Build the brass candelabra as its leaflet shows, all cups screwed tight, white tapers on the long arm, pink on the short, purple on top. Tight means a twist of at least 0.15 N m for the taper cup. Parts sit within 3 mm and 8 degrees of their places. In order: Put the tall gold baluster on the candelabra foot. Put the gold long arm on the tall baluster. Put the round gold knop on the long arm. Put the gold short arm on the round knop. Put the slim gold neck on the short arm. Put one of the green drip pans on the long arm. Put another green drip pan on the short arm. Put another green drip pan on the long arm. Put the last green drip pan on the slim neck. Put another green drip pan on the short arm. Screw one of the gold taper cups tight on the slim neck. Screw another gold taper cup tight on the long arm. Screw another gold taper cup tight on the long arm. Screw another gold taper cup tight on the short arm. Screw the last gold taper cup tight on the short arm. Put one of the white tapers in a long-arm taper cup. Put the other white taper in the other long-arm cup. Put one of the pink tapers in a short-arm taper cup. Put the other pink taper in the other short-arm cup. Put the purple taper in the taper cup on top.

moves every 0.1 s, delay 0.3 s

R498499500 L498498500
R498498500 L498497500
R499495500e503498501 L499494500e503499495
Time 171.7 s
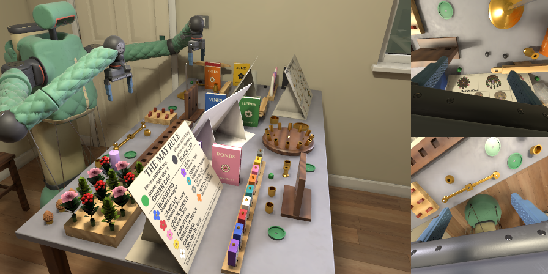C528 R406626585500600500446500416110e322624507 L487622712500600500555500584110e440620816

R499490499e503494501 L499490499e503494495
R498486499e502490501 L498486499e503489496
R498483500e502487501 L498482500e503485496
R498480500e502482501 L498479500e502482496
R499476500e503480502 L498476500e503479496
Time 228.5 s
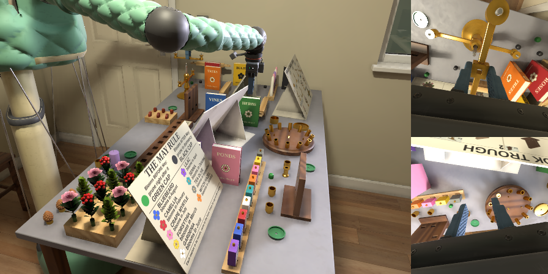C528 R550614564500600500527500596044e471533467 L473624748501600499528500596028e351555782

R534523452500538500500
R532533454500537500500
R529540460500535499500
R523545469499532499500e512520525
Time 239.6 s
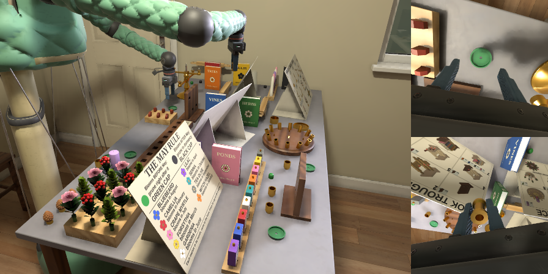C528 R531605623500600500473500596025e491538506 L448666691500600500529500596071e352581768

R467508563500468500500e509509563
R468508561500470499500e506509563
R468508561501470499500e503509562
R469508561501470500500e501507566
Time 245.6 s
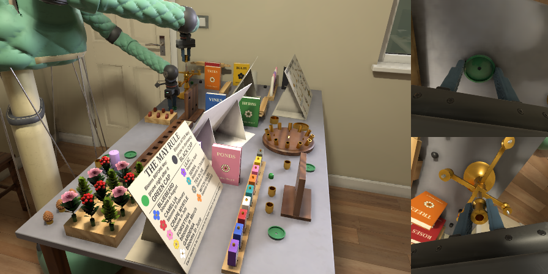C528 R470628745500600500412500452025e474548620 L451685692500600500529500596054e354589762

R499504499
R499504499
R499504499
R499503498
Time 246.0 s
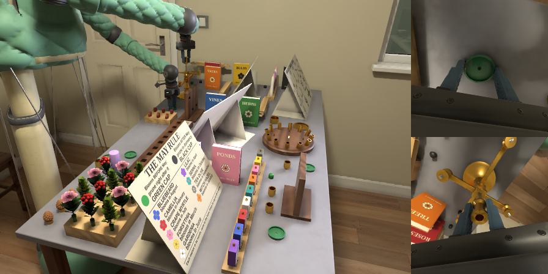C528 R470630745500600500412500452025e473549620 L451685692500600500529500596054e354589762

R499504498
R500504498
R499505498
R500504498
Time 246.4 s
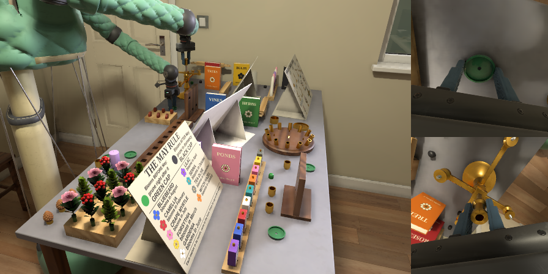C528 R470633745500600500412500452025e472550620 L451685692500600500529500596054e354589762

R499503498
hold
hold
R499498498
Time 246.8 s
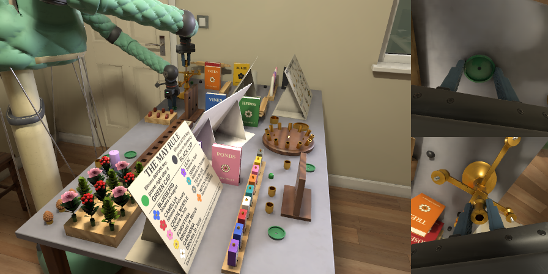C528 R470635745500600500412500452025e472552621 L451685692500600500529500596054e354589762

hold
R499502498
R500508498
R500512499
R499512499
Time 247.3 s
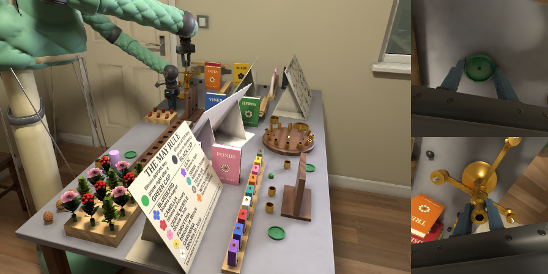C528 R470636745500600500412500452025e472552621 L451685692500600500529500596054e354589762

R499509499
R499506498
R499502498501500500515
hold
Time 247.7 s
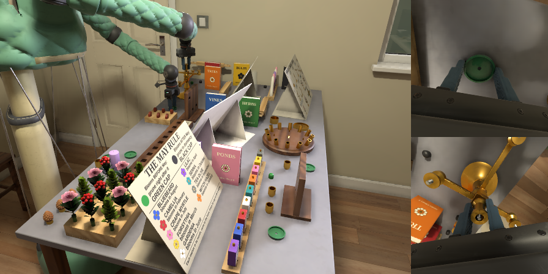C528 R470642745500600500412500452025e470555621 L451685692500600500529500596054e354589762

R499498499
hold
hold
hold
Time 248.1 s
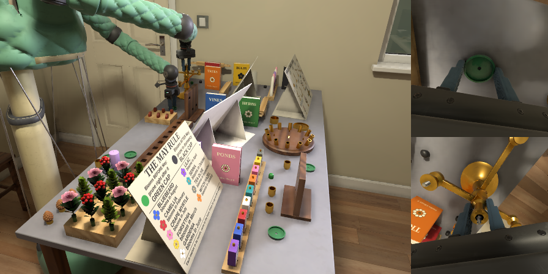C528 R470643745500600501412500452040e470555621 L451685692500600500529500596054e354589762

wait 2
R501482496500502500500
R503463491500505500500
R506447480500511500500
R508444467500516500500
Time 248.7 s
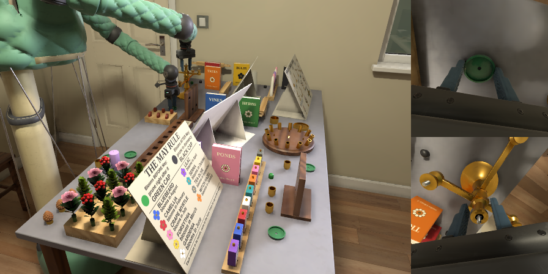C528 R470643745500600500412500453040e470555621 L451685692500600500529500596054e354589762

R514448451500520500500
R517457440500522500500
R520467430499524501500e528494438
R518476427499525501500e523499435 L499497499
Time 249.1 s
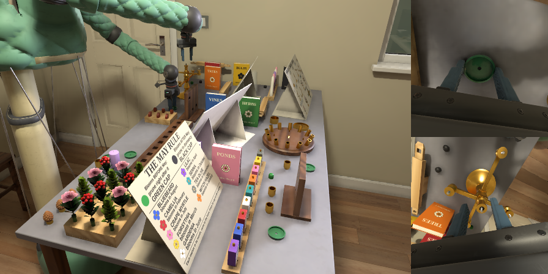C528 R473622736501600501405501469040e479546612 L451685692500600500529500596054e354589762

R520484423499527501500e520501431 L499487500
R519489424500527501500e515503431 L500473500500502500500e505488507
R520494424499528501500 L501455500500510500500e508479512
R522498422499529500500 L502443501500520500500e511472515
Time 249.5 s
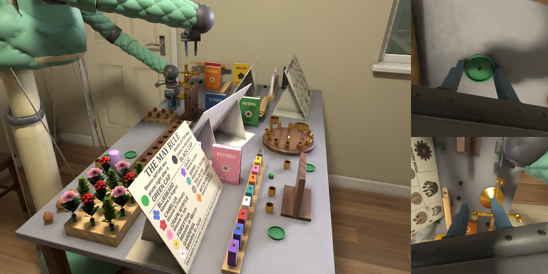C528 R481610707501600501400501503040e492542585 L451684692500600500529500596054e354589762

R524500421499531500500 L504437503500532500500e513465518
R524500421500531501500 L505438507500541501500
R524499421500532501500 L510443515501544501500
R523500420499533500531 L515451522500543500500
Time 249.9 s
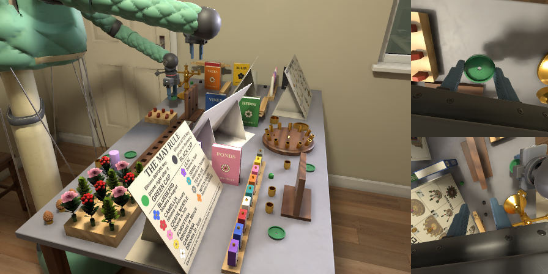C528 R490608676501600501409501542040e497542554 L452665692501600500547500588054e355580768

R522499422499533500500 L518464527500535500500
R521499422499533501500 L518476529500527500500
R521499422500533501500e479493434 L514488523500518500500
R522499420500535500500e476489434 L511494517500511500500
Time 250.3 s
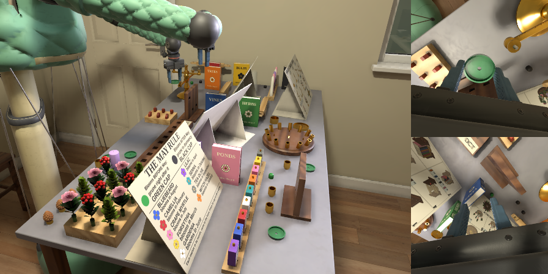C528 R500608643501600501438500579040e494542521 L457644700501600500589500545054e359564775

R522499420500535500500 L506498509
R521499423499535500500 L502498503501501500500
R521498425499534500500 L499498500
R521498426500534500500
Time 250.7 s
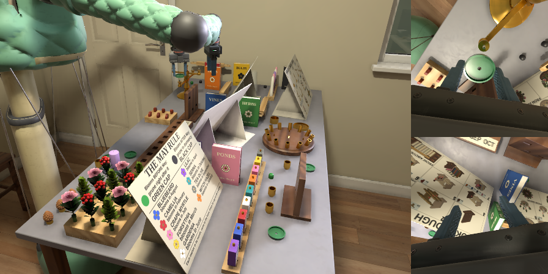C528 R509608611500600501483499599071e485539491 L463640708500600499597500523054e360558778

R523497424500535500500e469486456
R523497424500535500500e470484461 L499499501
R522498426500534500500e472485467
R522501424499535500500e472488470
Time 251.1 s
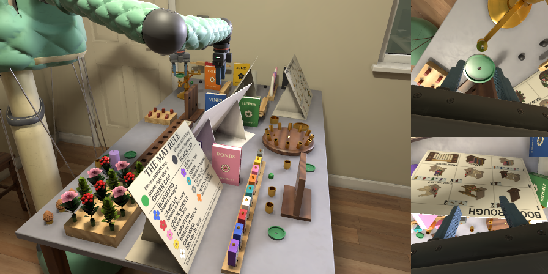C528 R519607574500600501539499592071e466532460 L463639708500600500597500523054e360557778

R522500425499534500500e474488474
R522499426500533500500e476489478
R523499424500534500500e477489480
R522500425500533500500e482489485
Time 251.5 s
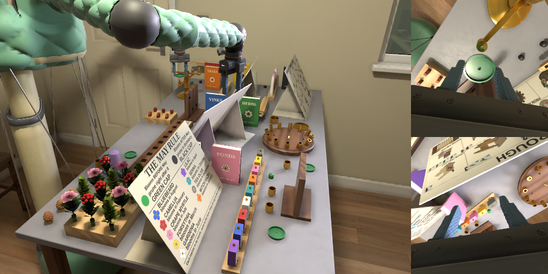C528 R528608543500600500578500562071e452525445 L463639709500600500597500523054e360557778

R523499425500533500500
R524499423499533500500
R522500425499531500500
R521503425499530499500
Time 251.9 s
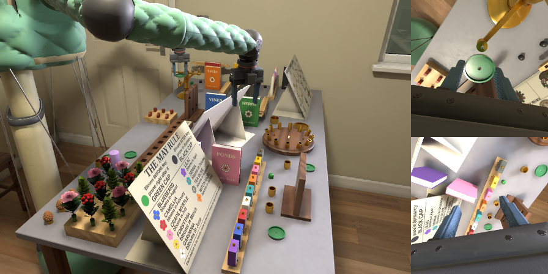C528 R538608511500600501598500518071e441519436 L463640709500600500597500523054e360557778

R519510425500529499500
R517518426500529500500
R517527433500527500500
R518536439499526499500
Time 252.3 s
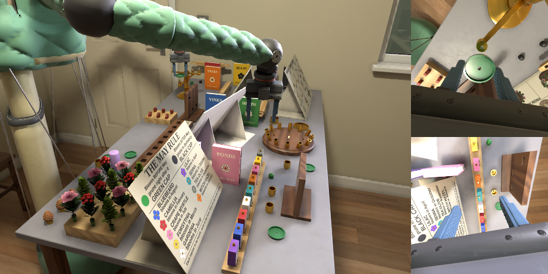C528 R548611479500600501596500474071e436517432 L463639709500600500597500523054e360557778

R515547446499525499500
R511557452499525500500
R508564462499523500500e530532526
R505566474499521499500
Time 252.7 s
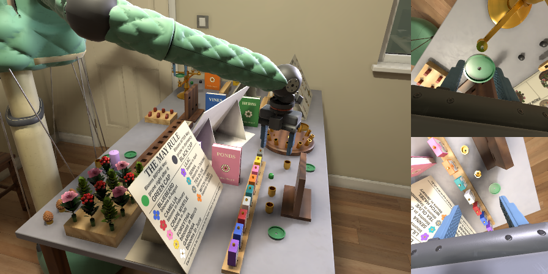C528 R554623456500600501582501443071e437519433 L463639709500600500597500523054e360557778

R503560485499517499500
R499553492499513499500
R498539498499510499500
R498528501500507499500
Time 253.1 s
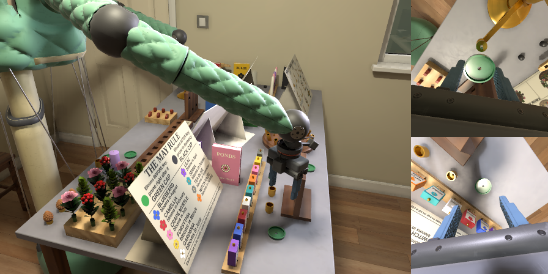C528 R558653440499600501557501418071e448533443 L463640709500600500597500523054e360557778

R499514501500503500500
R499504501
hold
hold
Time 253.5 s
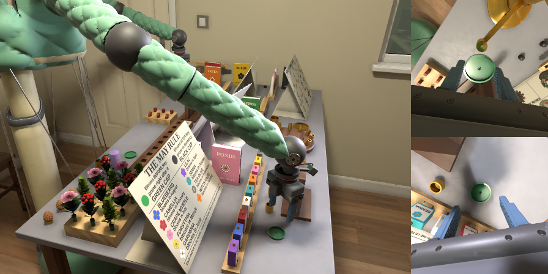C528 R558666439500600501548501412071e451541448 L463639709500600500597500523054e360557778

hold
hold
R498497503 L498499502
hold
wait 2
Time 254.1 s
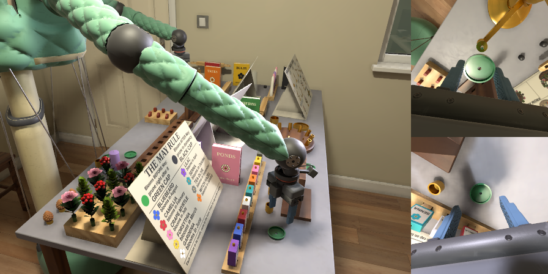C528 R558666439500600500548501412071e452541448 L463639709500600500597500523054e360557778

R497509498
R495520496
R495530497
R498531497 L499500502
